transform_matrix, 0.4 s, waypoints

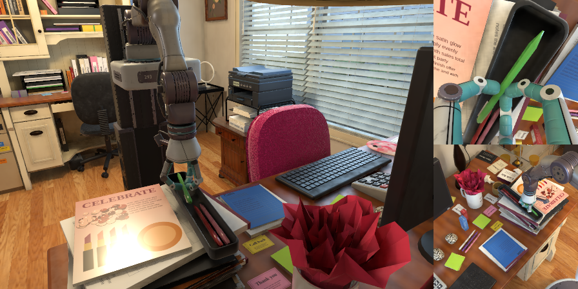R 507 -70 137, 0 0 -100, 22 98 0, 5, tips 0 -15 112, 5 3 111, -6 3 111. Camera 1042 -287 465, -81 46 -36, 50 87 -3
matrix: -0.976 0.217 0.001 0.507 0.217 0.976 -0.001 -0.070 -0.001 -0.001 -1.000 0.137; gripper: 0.005; thumb: 0.000 -0.015 0.112; index: 0.005 0.003 0.111; middle: -0.006 0.003 0.111

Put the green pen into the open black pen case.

matrix: -0.976 0.217 0.002 0.507 0.217 0.976 -0.003 -0.070 -0.002 -0.002 -1.000 0.134; gripper: 0.000; thumb: 0.000 -0.010 0.109; index: 0.001 0.001 0.108; middle: -0.001 0.000 0.108
